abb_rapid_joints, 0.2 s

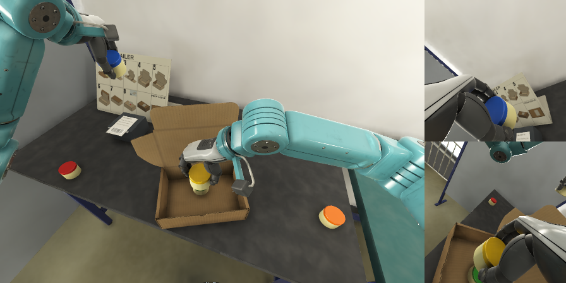R joints 77 23 -74 120 62 -69 24, 375 53 1008, 2 5 -100, 34 94 5, 48, tips 14 13 124, 21 77 125, 4 76 125. L joints 74 40 -31 116 30 -108 47, 559 285 1204, 35 9 -93, -90 -25 -36, 48, tips 15 -13 124, 21 -76 126, 4 -76 126. Torso joints 318. Base. Head 4 46. Camera 145 6 1375, 69 5 -72, 7 -100 0
T_ROB_R: MoveAbsJ [77.2,22.5,-74.2,119.9,62.2,-68.8,24.1], vmax, fine, tool0;
T_ROB_R: g_MoveTo 47.9;
T_ROB_R: Set_thumb [14.5,13.3,124.1];
T_ROB_R: Set_index [20.9,76.6,125.3];
T_ROB_R: Set_middle [3.7,75.8,125.2];
T_ROB_L: MoveAbsJ [74.0,40.1,-31.3,116.0,30.0,-107.7,46.6], vmax, fine, tool0;
T_ROB_L: g_MoveTo 48.1;
T_ROB_L: Set_thumb [15.4,-13.0,124.5];
T_ROB_L: Set_index [20.9,-76.4,125.5];
T_ROB_L: Set_middle [3.5,-75.9,125.8];
Set_torso [318.2];
Set_base [0.0,0.0,0.0];
Set_head [4.1,46.1];

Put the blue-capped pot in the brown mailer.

T_ROB_R: MoveAbsJ [71.5,23.7,-78.5,118.4,55.4,-63.9,22.5], vmax, fine, tool0;
T_ROB_R: g_MoveTo 33.4;
T_ROB_R: Set_thumb [15.2,30.3,121.5];
T_ROB_R: Set_index [20.6,65.3,123.5];
T_ROB_R: Set_middle [3.9,71.1,124.2];
T_ROB_L: g_MoveTo 33.4;
T_ROB_L: Set_thumb [16.4,-29.4,122.5];
T_ROB_L: Set_index [20.5,-66.8,124.2];
T_ROB_L: Set_middle [3.9,-68.5,124.3];
Set_base [0.0,0.2,0.0];
